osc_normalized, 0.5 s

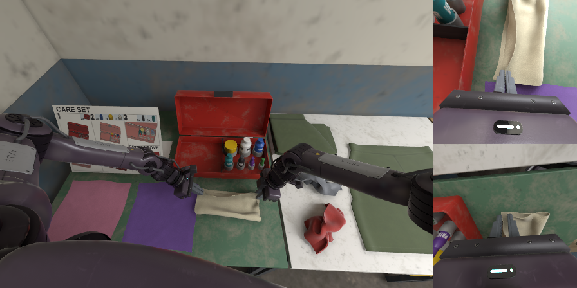R 478 -48 25, -7 25 -97, -96 -26 0, 12. L 422 185 21, 14 -56 -82, -97 -26 1, 2. Base. Head 17 52. Camera 128 24 758, 59 18 -79, 30 -96 0

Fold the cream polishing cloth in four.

[0.069, 0.024, 0.005, 0.001, 0.001, -0.004, 0.64, 0.051, 0.012, 0.013, -0.002, 0.000, 0.007, 0.64, 0.000, 0.000, 0.000, 0.000, 0.000]
